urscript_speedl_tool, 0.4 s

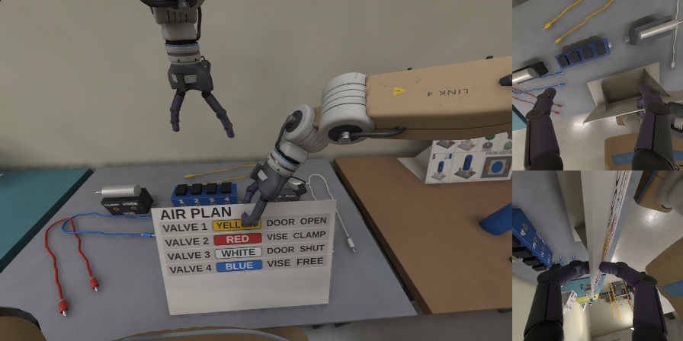R -31 347 220, -52 83 -22, 7 -22 -97, 0, tips 0 -7 129, 0 10 130. L -137 217 388, 0 100 0, 98 0 -20, 126, tips 0 75 146, 0 -74 147. Base. Head 12 42. Camera 584, 0 68 73, 100 0 0

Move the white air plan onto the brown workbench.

speedl(in_tool([-0.006, 0.051, -0.014, 0.00, 0.00, 0.00]), a=5) # right
rq_move(255) # right
set_thumb([0.000, 0.000, 0.000]) # right
set_index([0.000, 0.000, 0.000]) # right
speedl(in_tool([0.001, -0.001, 0.000, 0.00, 0.00, 0.00]), a=5) # left
rq_move(0) # left
set_thumb([0.000, 0.000, 0.000]) # left
set_index([0.000, 0.000, 0.000]) # left
set_base([0.000, 0.000, 0.000])
set_head([0.00, 0.00])
